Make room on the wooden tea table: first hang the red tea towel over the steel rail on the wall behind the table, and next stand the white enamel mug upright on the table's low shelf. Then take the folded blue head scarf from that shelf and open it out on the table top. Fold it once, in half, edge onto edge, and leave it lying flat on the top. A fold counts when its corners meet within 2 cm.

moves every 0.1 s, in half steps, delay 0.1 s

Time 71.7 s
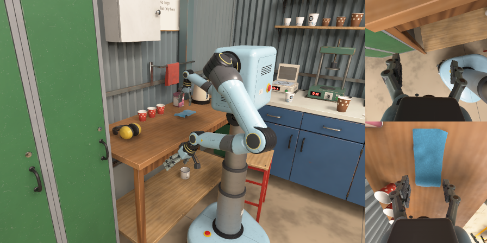C522 R507643705494600504585508448068e571603650 L493669525453582532574517564104e572596452

R500572528493510491475
R500558516
R501544506502502498500
R500530502502500500500
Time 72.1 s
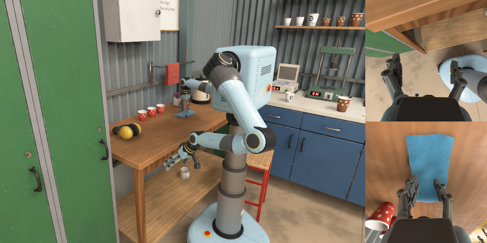C522 R507657709500600499582499443036e565596655 L493669525453583532574517565104e572596452

R500518502
R500510502
R502506500
hold
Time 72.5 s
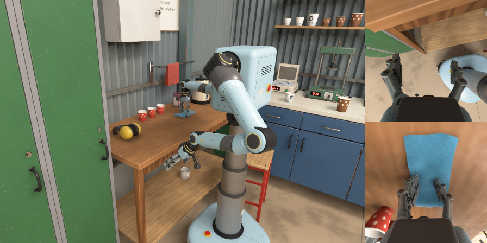C522 R507661709500600500582500443036e564595655 L493669525453582532574517565104e572596452

hold
R505506503
R510506511
R515504518
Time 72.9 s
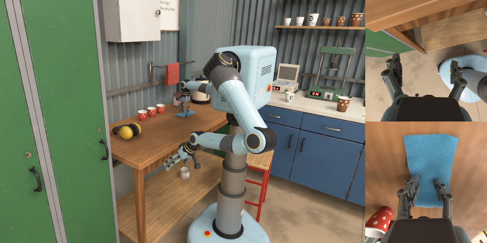C522 R507661710500600500582500443036e565595655 L493669525453582532574517565104e572596452

R517504522
R515504518
R512504512
R509504507
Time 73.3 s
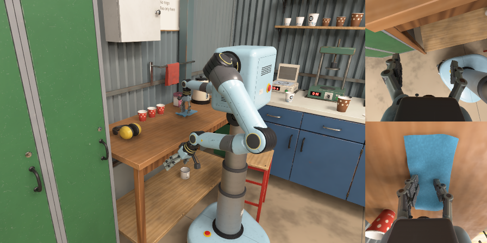C522 R510661714500600500582500443036e566594657 L493669525453582532574517564104e572596452

hold
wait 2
R504504499
R506504497500500498492
R507504495
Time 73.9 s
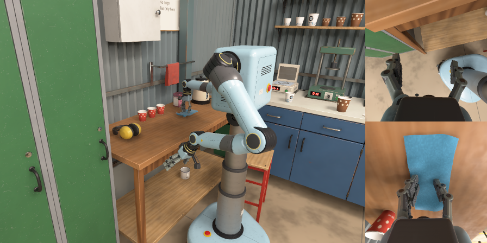C522 R511661715500600500582500443037e566594658 L493669525453582532574517565104e572596452

R509504495500500500490
R509504495500500500490
R509504495498500498490
R507504493498500498490
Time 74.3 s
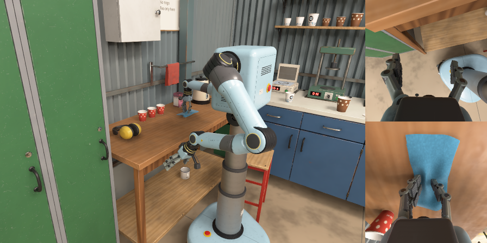C522 R512661714500600501582501443020e568596657 L493669525453583532574517565104e572596452

R509504493500500500492
R509502493
R507502495500500498495
R505502495
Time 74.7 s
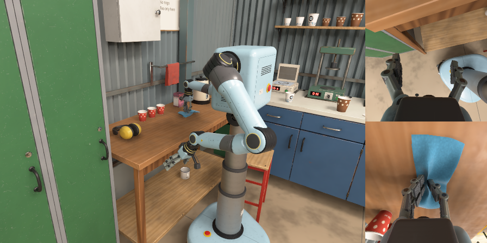C522 R513661713500600501582501443007e570598656 L493669525453583532574517565104e572596452

R503500495498500500500
R505496495
R506494497
hold
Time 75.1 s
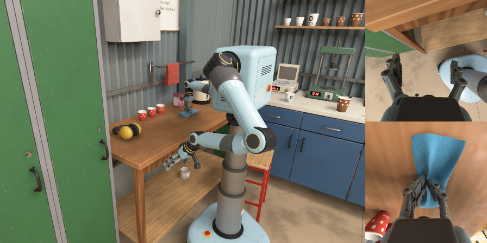C522 R514660712500600500582500443003e571599656 L493669525453583532574517564104e572596452

hold
R500498500
hold
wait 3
R505494495503500504500
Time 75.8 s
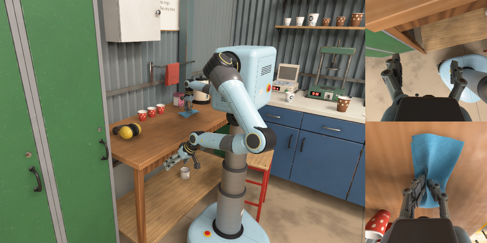C522 R515660712500600500582500443003e571599656 L493669525453583532574517565104e572596452

R513488490507500509500
R522480485510500515500
R528474482513500520500
R529474480516500524500
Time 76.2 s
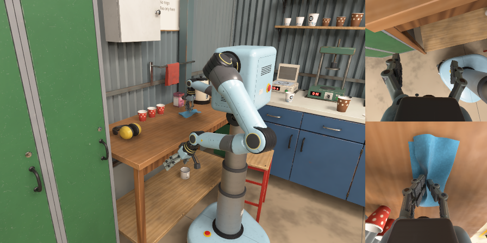C522 R517657710494600505582508443003e579606653 L493669525453583532574517565104e572596452

R529478478516500524500
R529480478518500528500
R529482478520500529500
R529484478518498530500
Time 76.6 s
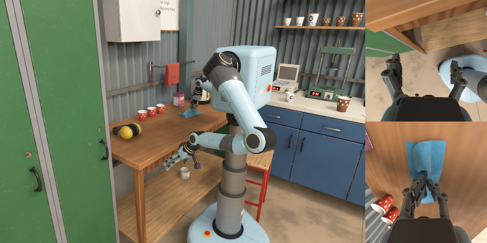C522 R523652706476595518578530446003e599615647 L493669525453583532574517564104e572596452

R529490478518498530500
R531500475518500528500
R531510475516500526500
R531514475516498524500
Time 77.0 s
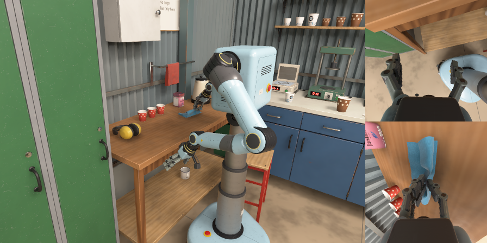C522 R530651701457585531569553452003e621618641 L493669525453583532574517564104e572596452

R531516477515498522500
R531516477513500520500
R527518480511500519500
R522516485510500515500
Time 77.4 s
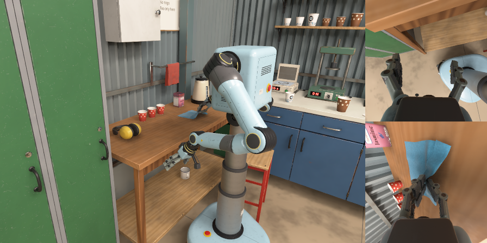C522 R537654696443572540560569459003e639615635 L493669525453583532574517564104e572596452

R518512487508500511510
R511506490505500507504
R505502495503500504510
R504500497500500500500
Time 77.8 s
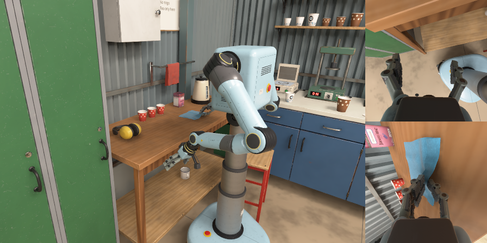C522 R541657694437565544553576463007e647613630 L493669525453582532574517564104e572596452

R507500495500500500515
R516498488
R527496480
R537494475498500498500
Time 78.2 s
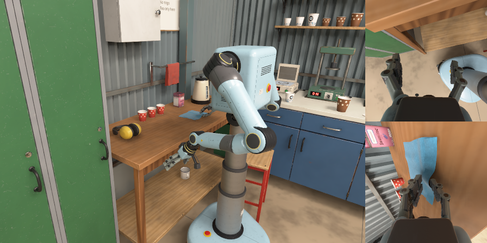C522 R543657692437564544553577464020e649612630 L493669525453583532574517564104e572596452

R539490474497500496500
R527474480492500489500
R516456486487500482500
R503444493482500474500
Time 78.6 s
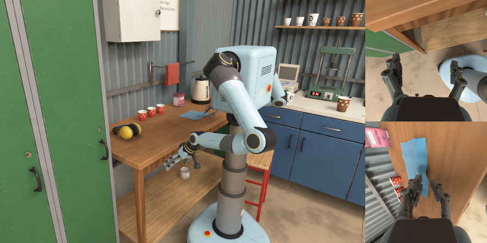C522 R550654687440568542555574461020e658605633 L493669525453582532574517565104e572596452

R492440501480500471506
R467438509479500469500
R443440514482500470528
R426442517482500472500
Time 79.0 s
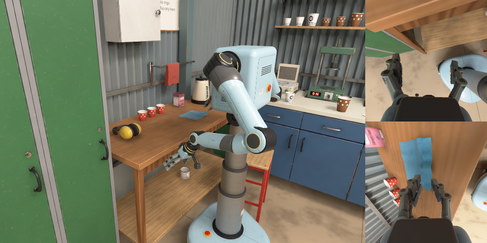C522 R549641687455583532568555452026e650604646 L493669525453582532574517564104e572596452

R418444518482500472540
R417446516482500474538
R423450511485500478540
R446464506490498487533
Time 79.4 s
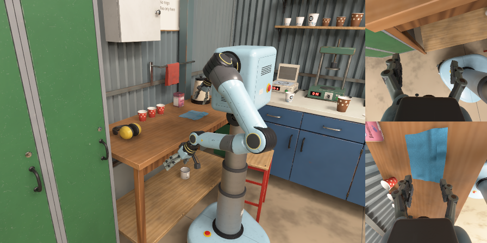C522 R532629690473594520577534446071e609615647 L493669525453583532574517565104e572596452

R472480502
R490492501
hold
hold
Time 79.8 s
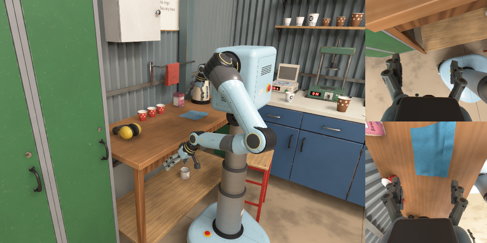C522 R525624691478596515579527445104e594614648 L493669525453582532574517565104e572596452

hold
R507520507495500495500
R514546514492502489475
R520570523488502484500
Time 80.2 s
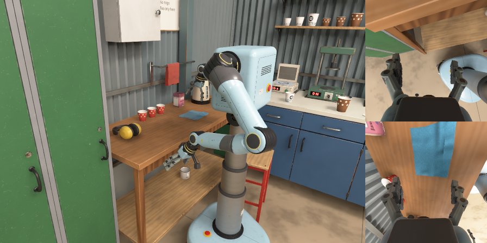C522 R525626692479597514580525445104e594614648 L493669525453582532574517565104e572596452

R524586529485502478460
R527592531484504476460
R524590527487502478460
R517578520492502487460
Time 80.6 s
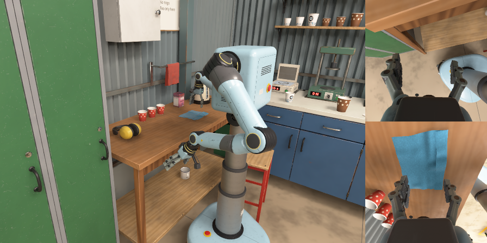C522 R530644697495600503581506441071e593613649 L493669525453583532574517564104e572596452

R507566509497502494460
R503550504500500498469
R502534500
R504518497
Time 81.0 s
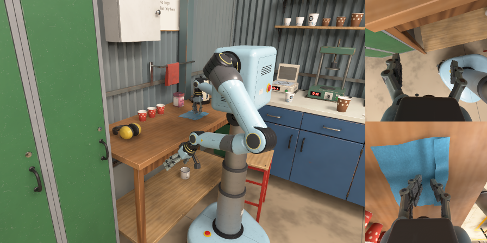C522 R532659700502600498581497441014e591612649 L493669525453583532574517565104e572596452

R505508495502500500510
R511504492
R515502490500500500526
R517504490
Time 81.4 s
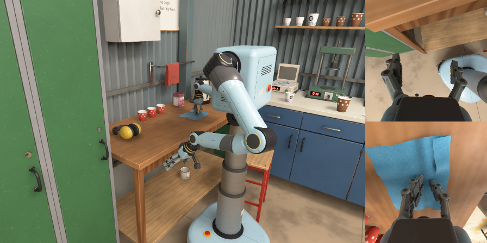C522 R533661699502600499581498441018e592614648 L493669525453582532574517565104e572596452

R515504490498500500525
R514504488
R516506488500500498527
R514508488
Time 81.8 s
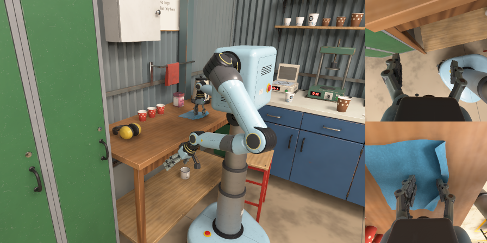C522 R537661697501600499581498441054e596615647 L493669525453582532574517565104e572596452

R514510488500500500524
R515512490
R515512490498500498523
R513508492
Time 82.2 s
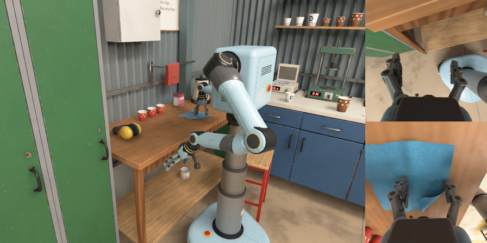C522 R540662695501600500581499441083e600616645 L493669525453582532574517565104e572596452

R509500495498500498512
R504474497
R497446496500500500500
R485426492505500505500
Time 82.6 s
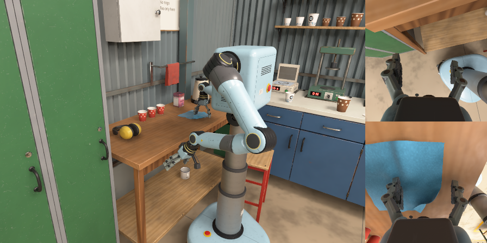C522 R542661693502600499581498441104e602617645 L493669525453583532574517565104e572596452

R472414490508500511500
R462408487510500517500
R455406484513500520500
R455406482514500524500
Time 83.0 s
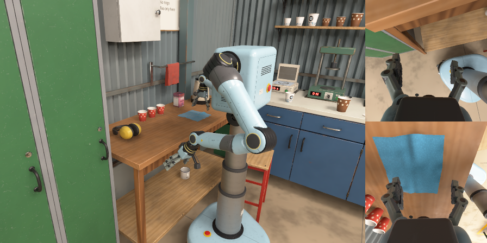C522 R536643691494600505580508441104e601615647 L493669525453583532574517565104e572596452

R457412484514500524500
R470440488511500519500
R483468494505500509500
R493488497501500504500
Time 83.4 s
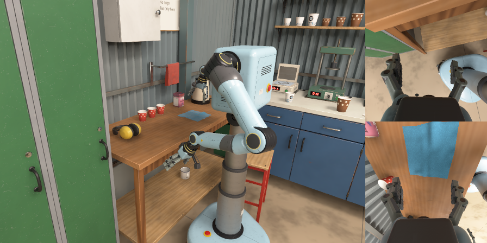C522 R528626688478596515578527443104e598615647 L493669525453582532574517565104e572596452

hold
hold
hold
R493512511497500496500
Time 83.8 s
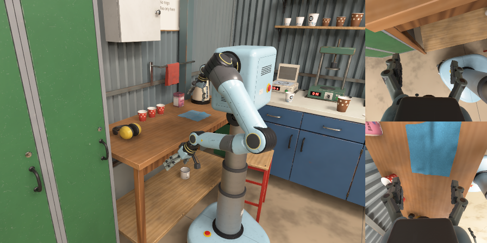C522 R527624688476596515577528443104e597615647 L493669525453583532574517565104e572596452

R489528524495500493489
R480550541492502489500
R475570554490502483469
R470578561489502481500
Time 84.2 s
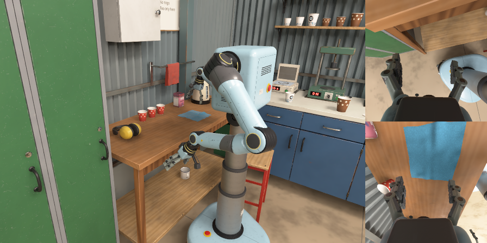C522 R524633694483598510578520441090e593614648 L493669525453582532574517565104e572596452

R471580563489502481466
R474578556492502483500
R478572548494504485474
R486562528497502490500
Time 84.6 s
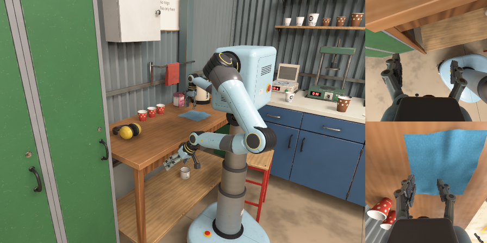C522 R518650707498600501579502439047e579606652 L493669525453582532574517564104e572596452

R494550513
R499536504
R500524502
R500516500
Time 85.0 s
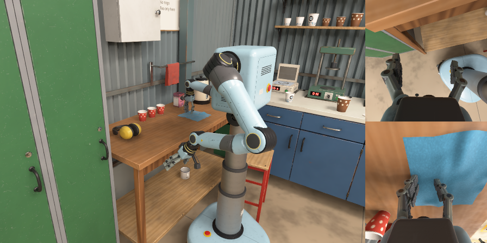C522 R516660709501600500579499439038e573602654 L493669525453582532574517565104e572596452

hold
hold
R500506500
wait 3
R502504498500500500494
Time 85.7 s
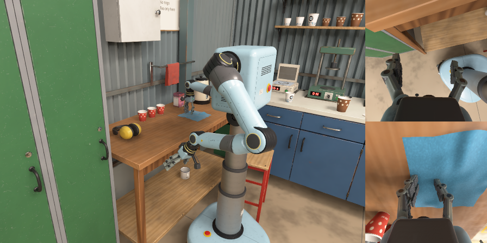C522 R516661710500600500579500439038e573602654 L493669525453582532574517565104e572596452

R503504495
R505504495500500500490
R507504495500500500490
R509504495500500500490
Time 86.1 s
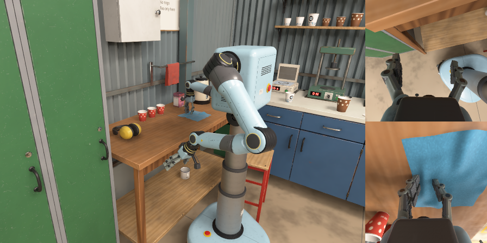C522 R517661709500600500579500439028e574603653 L493669525453582532574517565104e572596452

R509504493
R509504493498500500490
R507504495
R507502495500500498494
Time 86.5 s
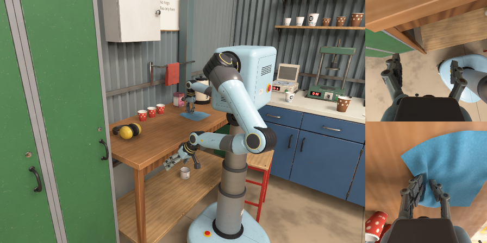C522 R518661708500600500579500439012e576605653 L493669525453582532574517565104e572596452

R507502495
R507500495500502500495
R506490497503502504500
R504478497505500507500
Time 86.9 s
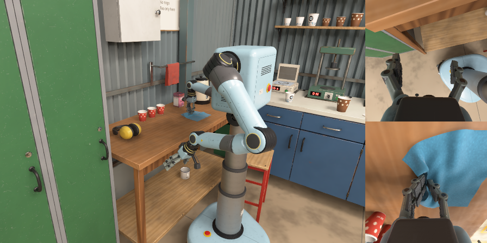C522 R520661707500600500579500439003e578606652 L493669525453583532574517564104e572596452

R504466497508500511500
R503456495510500513500
R509456493512500516500
R515460490515500520500
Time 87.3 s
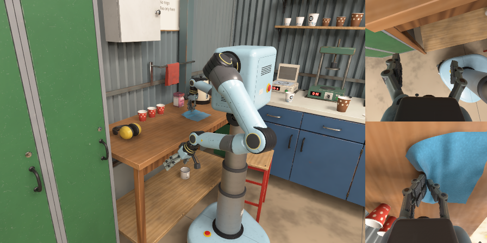C522 R520654706492600506578510439003e584609650 L493669525453583532574517564104e572596452

R520464483518498524500
R522468481520498525500
R525480478520500527500
R527492478520500529500
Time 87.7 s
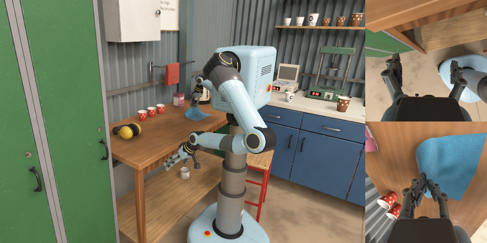C522 R524646703476595520575531442003e599615647 L493669525453583532574517564104e572596452

R527502478520500529500
R527508476520500529500
R525516478520498525500
R523520480518498524500
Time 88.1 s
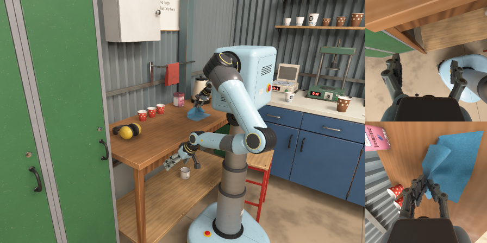C522 R530646699457584534566555448003e622618640 L493669525453583532574517564104e572596452

R522526483515500520500
R520530483513500518500
R516532488512500516500
R511530492510500513500
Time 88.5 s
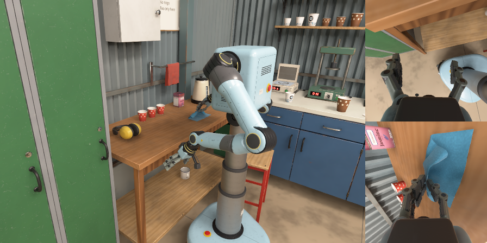C522 R535652695445571543556570456003e636617632 L493669525453583532574517564104e572596452

R503522495507500509500
R500514500505500505510
R500508500500500502506
hold
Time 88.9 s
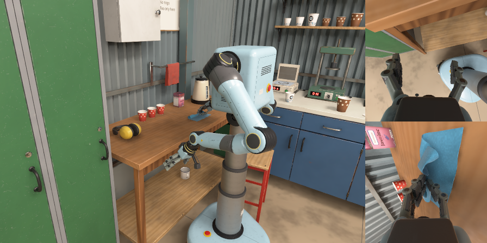C522 R536657694440564547551577461004e640618627 L493669525453583532574517565104e572596452

hold
R500498500500500500509
R507498495
R516498488500500500511
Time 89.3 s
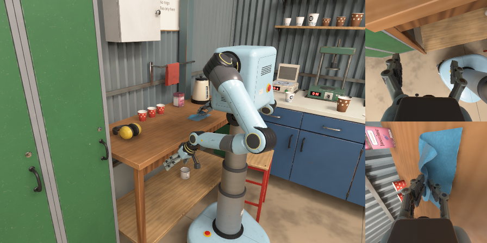C522 R536657694440564547551576460009e640618627 L493669525453583532574517564104e572596452

R525496478
R533492473500500498500
R533482475497500494500
R525470480490500489500
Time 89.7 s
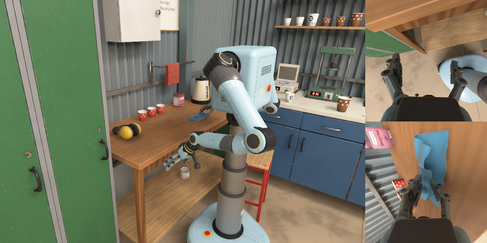C522 R541656690440565547551576460020e646615626 L493669525453583532574517565104e572596452

R514454488483500480500
R503442493480500473500
R490436497478500471503
R477436497475500469525
